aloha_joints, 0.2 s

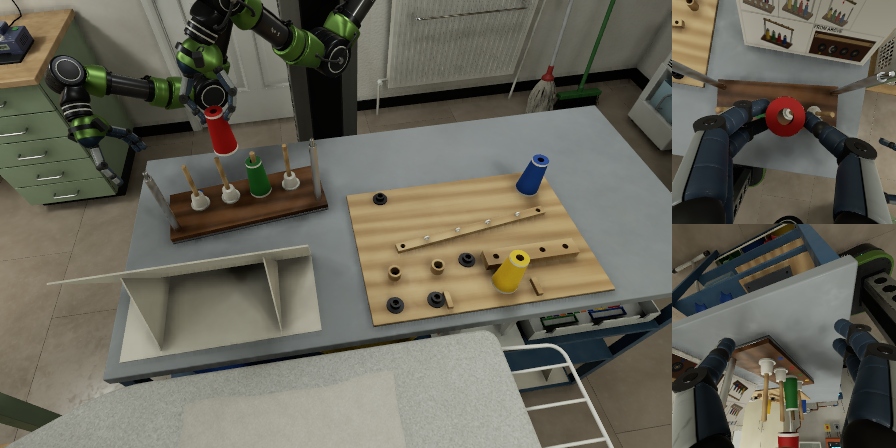R joints 70 20 103 46 -104 159, 346 -602 96, 14 39 -91, -94 33 0, 110, tips 0 -65 146, 12 62 147, -12 63 147. L joints -61 46 92 0 -92 141, 457 -331 277, 46 1 -89, 1 -100 -1, 33, tips 0 27 145, 12 -23 146, -12 -23 146. Torso joints 597. Base. Camera 1207 -209 813, -59 10 -80, 21 98 -4
[-1.056, 0.802, 1.614, -0.002, -1.597, 2.458, 0.26, 0.000, 0.027, 0.145, 0.012, -0.023, 0.146, -0.012, -0.023, 0.146, 1.214, 0.357, 1.803, 0.808, -1.816, 2.772, 0.87, 0.000, -0.065, 0.146, 0.012, 0.062, 0.147, -0.012, 0.063, 0.147, 0.597, 0.000, 0.000, 0.000]

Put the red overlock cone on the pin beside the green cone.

[-1.074, 0.829, 1.529, -0.012, -1.534, 2.468, 0.14, 0.000, 0.016, 0.142, 0.012, -0.014, 0.144, -0.012, -0.014, 0.144, 1.214, 0.357, 1.804, 0.809, -1.816, 2.773, 0.87, 0.000, -0.065, 0.146, 0.012, 0.063, 0.147, -0.012, 0.063, 0.147, 0.598, 0.000, 0.000, 0.000]
